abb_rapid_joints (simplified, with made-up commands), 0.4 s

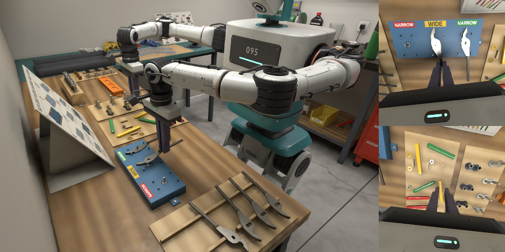R joints 99 71 -95 108 94 -93 37, 422 -363 93, 0 0 -100, 0 -100 0, 18. L joints 92 4 -93 76 93 -88 -102, 473 -34 61, -1 0 -100, 12 -99 0, 7. Torso joints 354. Base. Camera 763 508 521, -50 -69 -53, -81 58 1
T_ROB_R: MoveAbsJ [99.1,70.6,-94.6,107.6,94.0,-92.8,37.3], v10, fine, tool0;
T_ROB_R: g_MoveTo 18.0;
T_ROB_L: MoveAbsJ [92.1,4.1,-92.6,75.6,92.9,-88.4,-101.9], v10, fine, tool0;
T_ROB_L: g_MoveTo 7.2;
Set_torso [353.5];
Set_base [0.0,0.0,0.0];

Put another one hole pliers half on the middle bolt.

T_ROB_R: g_MoveTo 17.7;
T_ROB_L: MoveAbsJ [91.0,4.1,-93.2,75.8,91.9,-87.5,-101.8], v40, fine, tool0;
T_ROB_L: g_MoveTo 0.2;
Set_base [0.0,0.1,0.0];
